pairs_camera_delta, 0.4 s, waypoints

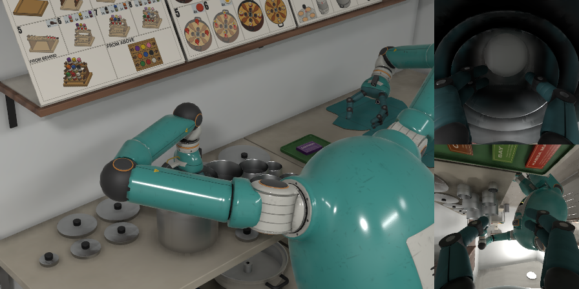R 439 -79 2120, -45 83 -34, 85 27 -46, 62, tips 0 -40 145, 12 39 147, -12 39 147. L -77 138 1839, -2 88 47, -67 -36 65, 62, tips 0 41 145, 12 -38 140, -12 -38 140. Base. Camera 1110, 1 -88 -47

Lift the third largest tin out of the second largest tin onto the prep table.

R: position x=-1 y=+0 z=+0 grip=-1 thumb thumb_x=+0 thumb_y=+0 thumb_z=+0 middle middle_x=+0 middle_y=+0 middle_z=+0 | L: position x=+0 y=-2 z=-1 rotation rx=-0.3 ry=+0.2 rz=-0.4 grip=+42 thumb thumb_x=+0 thumb_y=+24 thumb_z=-3 index index_x=+0 index_y=-18 index_z=+1 middle middle_x=+0 middle_y=-18 middle_z=+1 | base forward=+0 left=+0 turn_left=+0.0
